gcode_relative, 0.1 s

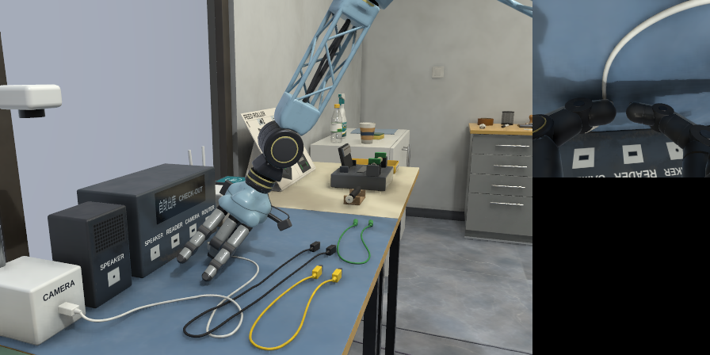R 808 -243 10, 48 0 -88, 22 97 12, 10, tips 0 -18 158, 30 123 159, 0 15 160, -30 123 158. Camera 603 678 382, 11 -97 -21, -99 -11 -1

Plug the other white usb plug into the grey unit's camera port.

G91 G1 X-3.9 Y0.7 Z0.1 A0.0 B0.0 C0.0 S11.3
M100 (thumb) 0.0 -0.7 1.0
